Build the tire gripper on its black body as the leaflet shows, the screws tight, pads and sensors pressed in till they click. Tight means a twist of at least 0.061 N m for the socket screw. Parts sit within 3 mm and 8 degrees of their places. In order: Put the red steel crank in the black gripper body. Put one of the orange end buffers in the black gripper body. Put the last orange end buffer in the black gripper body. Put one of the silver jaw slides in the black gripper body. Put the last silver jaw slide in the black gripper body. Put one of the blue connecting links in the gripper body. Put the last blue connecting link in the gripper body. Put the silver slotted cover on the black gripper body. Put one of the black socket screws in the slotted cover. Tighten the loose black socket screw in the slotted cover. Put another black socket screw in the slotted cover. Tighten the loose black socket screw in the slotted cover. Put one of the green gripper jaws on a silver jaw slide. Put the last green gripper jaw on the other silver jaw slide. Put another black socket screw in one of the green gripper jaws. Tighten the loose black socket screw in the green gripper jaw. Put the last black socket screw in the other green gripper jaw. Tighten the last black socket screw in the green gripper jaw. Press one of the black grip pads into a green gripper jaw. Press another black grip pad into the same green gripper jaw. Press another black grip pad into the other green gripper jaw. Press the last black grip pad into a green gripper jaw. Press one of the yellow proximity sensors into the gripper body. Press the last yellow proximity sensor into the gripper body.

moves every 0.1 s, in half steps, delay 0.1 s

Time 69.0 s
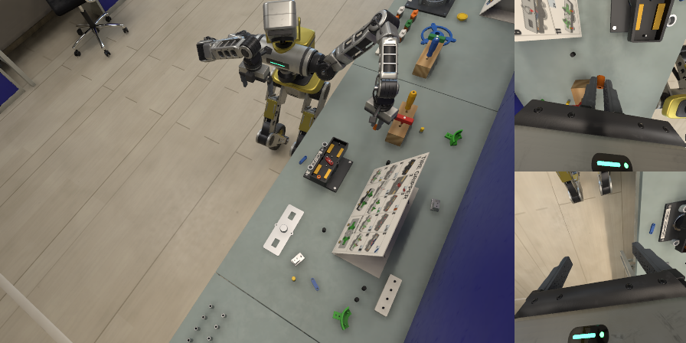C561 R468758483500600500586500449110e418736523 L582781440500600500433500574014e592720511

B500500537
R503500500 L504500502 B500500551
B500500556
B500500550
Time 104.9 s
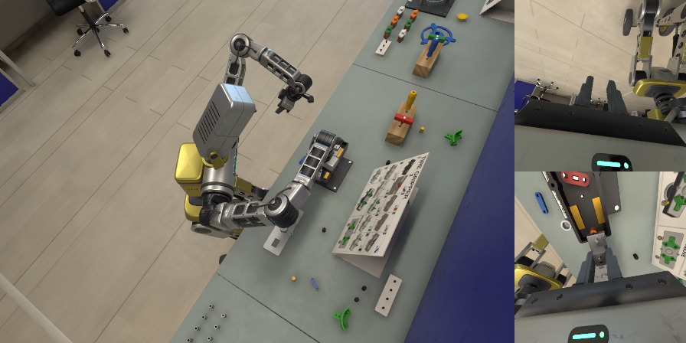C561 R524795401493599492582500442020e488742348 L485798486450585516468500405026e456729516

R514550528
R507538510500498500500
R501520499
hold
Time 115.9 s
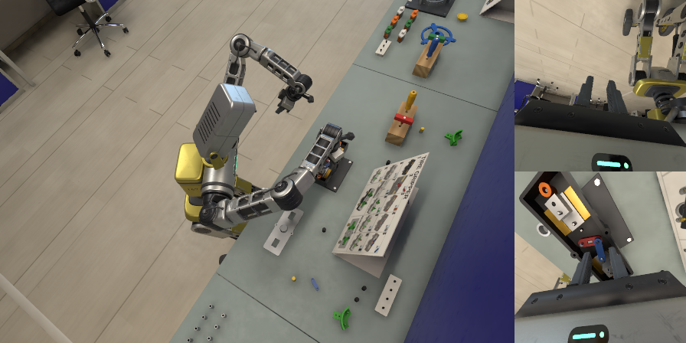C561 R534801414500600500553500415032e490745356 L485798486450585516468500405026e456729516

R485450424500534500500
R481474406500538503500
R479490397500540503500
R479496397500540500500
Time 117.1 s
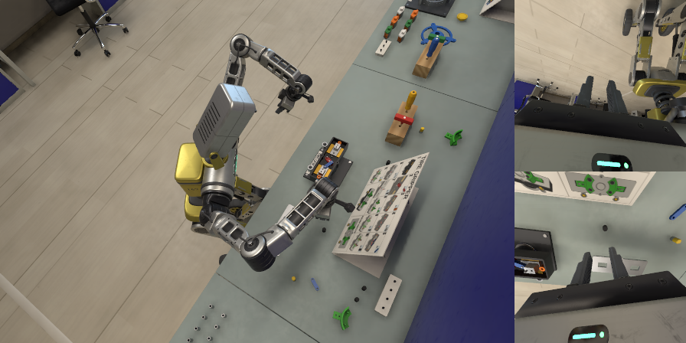C561 R521794351500600501469501405032e464739305 L485798486450585516468499405026e456729516

R479510400499538501500e447516448
R479518400499540501500
R480532401499540501500e458548449
R481540406500540500500
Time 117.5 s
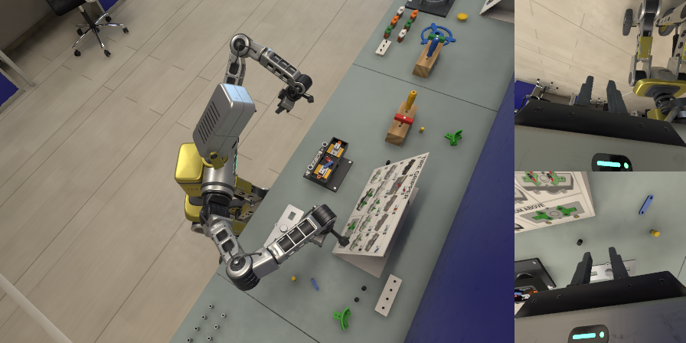C561 R516797329500600500443500418032e453746294 L485798486450585516468500405026e456729516

R483552413500540500500
R482562419499538501500e463556463
R485570424499538501500e467560467
R485574427500540500500e467558473
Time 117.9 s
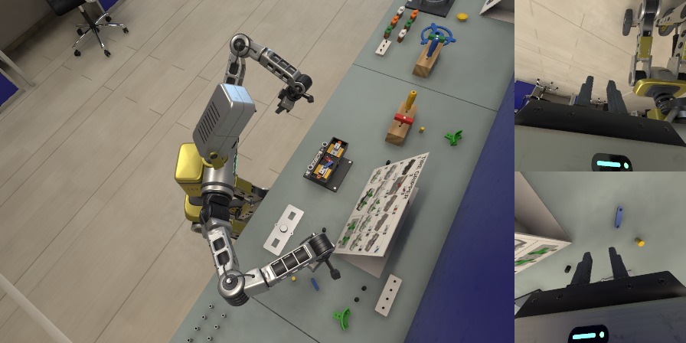C561 R512810311499600500421500438032e445758286 L485798486450585516468500405026e456729516

R486568437499536499500e471546480
R488560449499530499500
R493544466500520500500
R497532479500512500500e493520495
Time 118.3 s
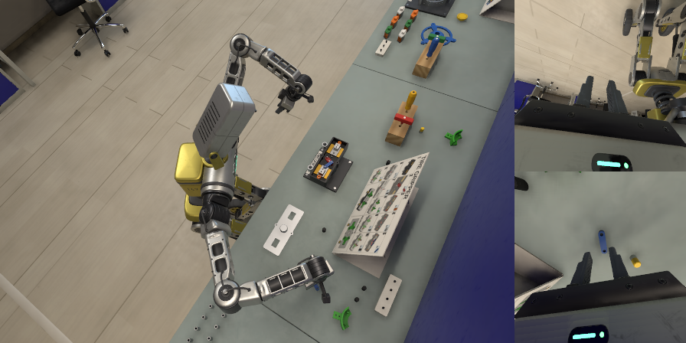C561 R510823300500600501410500457032e440766283 L485798486450585516468500405026e456729516

R500516492e501514499
hold
hold
hold
hold
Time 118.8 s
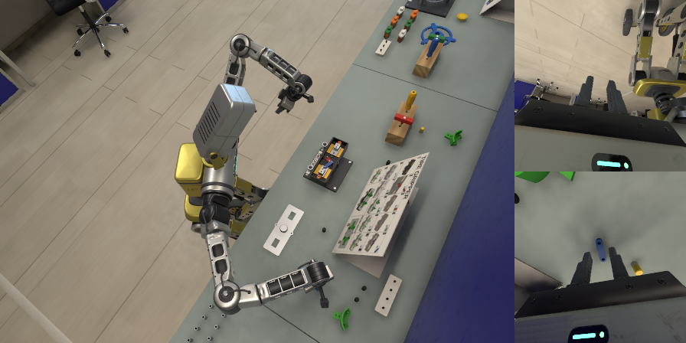C561 R510825299500600500409500459032e440767282 L485798486450585516468500405026e456729516

R497516503
R496530504
R497528503
R499518501499500499500
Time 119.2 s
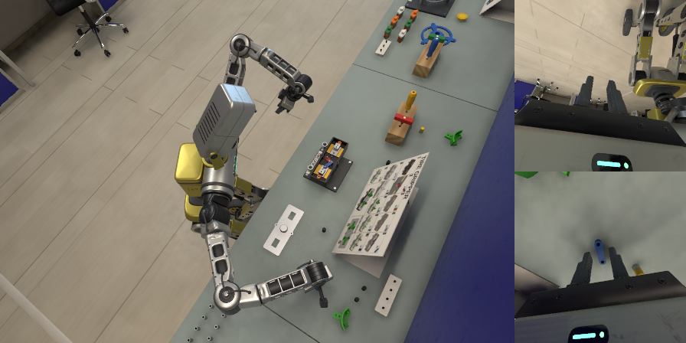C561 R509830300500600500409500459032e440769282 L485798486450585516468500405026e456729516

hold
hold
hold
R500500500500500500468
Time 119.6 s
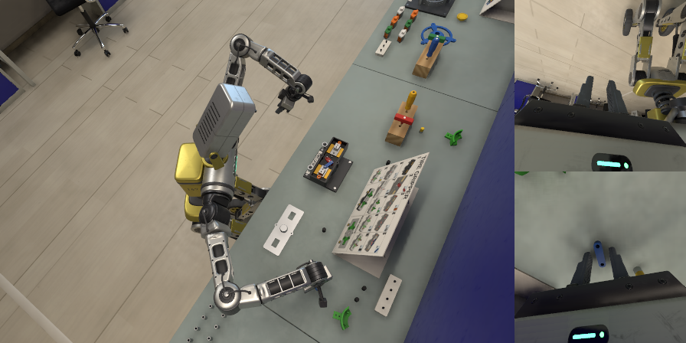C561 R509831300500600500409500459032e439769282 L485798486450585516468500405026e456729516

hold
hold
hold
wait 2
R500484500
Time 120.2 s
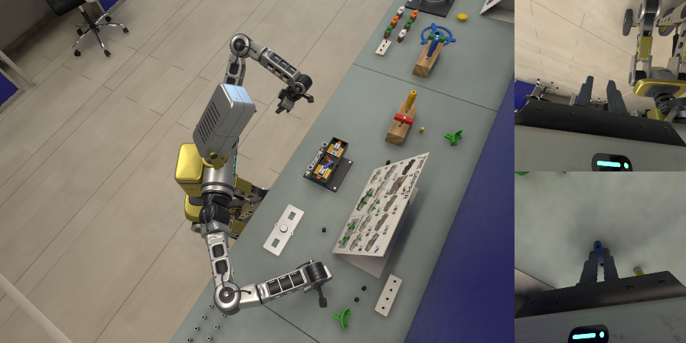C561 R509831300500600500409500459012e439769282 L485798486450585516468500405026e456729516

R501466504500498500500
R506440524500488500500
R511422547499476501500
R514414563499466501500
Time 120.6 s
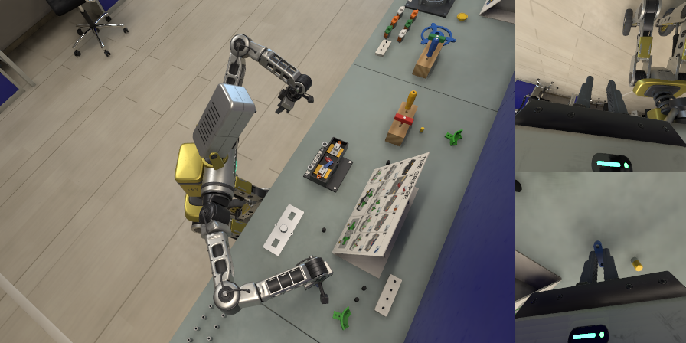C561 R510819305500600499413500451012e441766283 L485798486450585516468500405026e456729516

R515420570501464501500
R517426574501464501500e541456524
R518430579500462500500e544452530
R519436586500462500500e548456535
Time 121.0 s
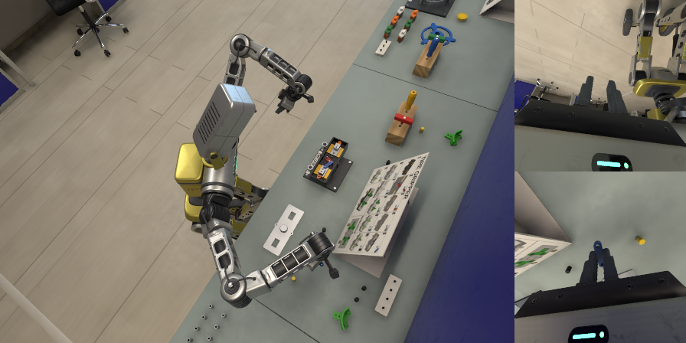C561 R514803320500600499429499429012e450757288 L485798486450585516468500405026e456729516

R520446590501464501500e551458540
R520460596501464501500e553460546
R521470600501464499500
R522484604501462499500
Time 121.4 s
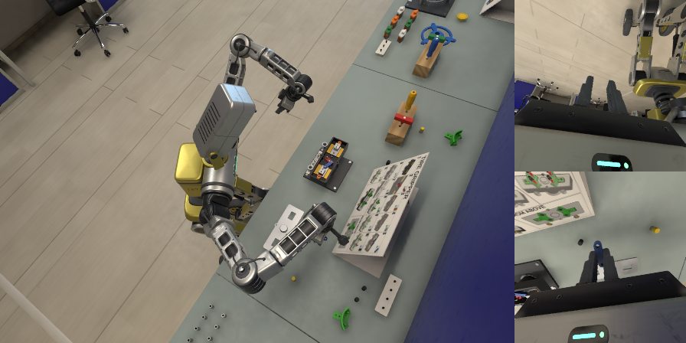C561 R518793341500600499451499413012e461748298 L485798486450585516468500405026e456729516

R524494606500462500500
R524498606500464500500
R524500606500464500500
R522500604501464499500e551486573
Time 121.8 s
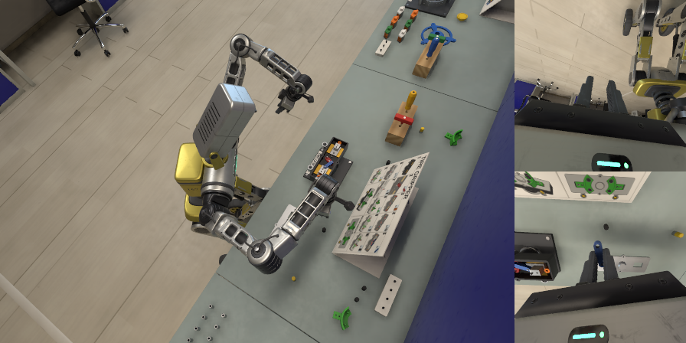C561 R523792364500600499477499403012e474745312 L485798486450585516468500405026e456729516

R522500604501464499500e548490578
R524500606501464499500e545494584
R524502606500462500500
R524500606500462500500
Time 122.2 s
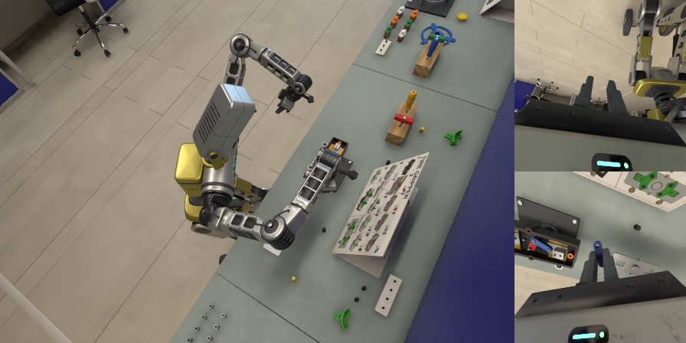C561 R528792386500600499504499400012e484743330 L485798486450585516468500405026e456729516

R522500604501464499500
R522502604501464499500
R522504604501464499500
R525508604500464500500
